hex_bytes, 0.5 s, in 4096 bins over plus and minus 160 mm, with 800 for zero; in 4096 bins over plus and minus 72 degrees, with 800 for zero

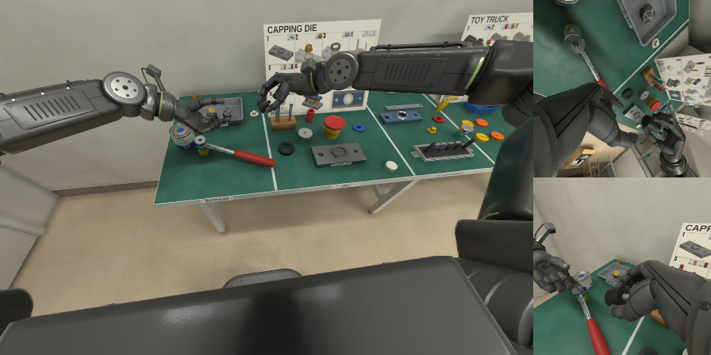R -4 297 432, -66 71 -23, -40 -8 91, 27, tips 12 18 104, 20 58 105, 5 58 105, -9 36 47, -18 35 43. L -111 296 400, 98 -8 19, -6 -99 -15, 32, tips 12 -9 104, 13 -70 105, 5 -36 62, -8 -34 55, -18 -33 50. Base. Camera 490, 0 84 55, 100 0 0

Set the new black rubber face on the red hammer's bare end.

93A85A9157D38F18AED7D8008008008008008008008008008008008008008008008397CC8897A5889775996800800800800800800800800800800800800800800800800800800
